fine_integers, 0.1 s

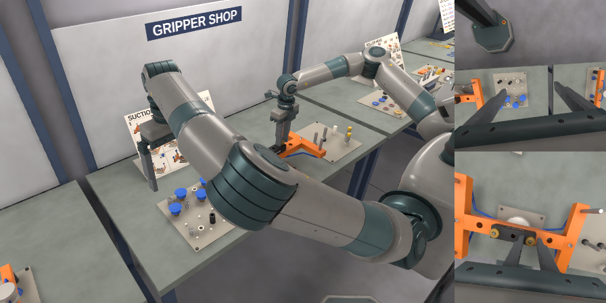R 643 -124 142, 0 0 -100, -1 -100 0, 35. L 544 472 376, 0 0 -100, 0 100 0, 128. Base. Camera 9 785 887, 59 -55 -59, -69 -73 -2
64297,-12428,14224,31375,-119,0,3472,54399,47204,37578,-24,31404,-22,12800,0,0,0

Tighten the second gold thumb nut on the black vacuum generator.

64276,-12421,14253,30204,8609,38,3471,54396,47188,37545,-25,31410,-24,12800,-4,3,-3
